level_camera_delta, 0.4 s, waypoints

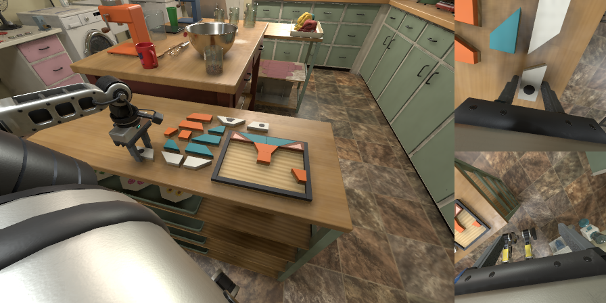R 460 122 113, 0 100 0, 78 0 -63, 110. L -270 417 402, 0 100 0, -25 0 -97, 47. Base. Head 39 46. Camera 436, 0 72 70, 100 0 0

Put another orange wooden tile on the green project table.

R500500500 L513471498 B500500500 E499500
